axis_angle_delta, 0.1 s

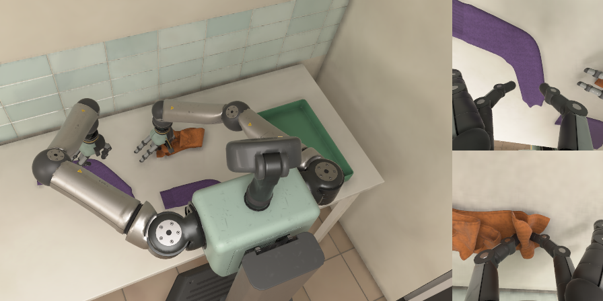R 618 73 819, 9 0 -100, -17 99 -2, 11, tips 0 -19 144, 23 103 129, 0 10 147, -23 103 129. L 579 340 922, 0 0 -100, 19 -98 0, 40, tips 0 29 145, 23 -103 129, 0 -28 146, -23 -103 129. Base. Camera -328 377 2364, 46 -30 -84, -39 -91 11

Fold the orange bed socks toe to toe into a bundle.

right position: -0.1 0.1 -0.4; rotation: 0.84 0.53 0.09 0.5; gripper: 0.7; thumb: 0.0 -0.3 0.1; index: 0.0 -0.1 0.0; middle: 0.0 -0.7 0.0; ring: 0.0 -0.1 0.0
left position: 0.0 0.0 0.0; rotation: 0.77 0.55 0.31 0.1; gripper: 4.0; thumb: 0.0 0.0 0.0; index: 0.0 0.0 0.0; middle: 0.0 0.0 0.0; ring: 0.0 0.0 0.0
base: 0.0 0.0 0.0
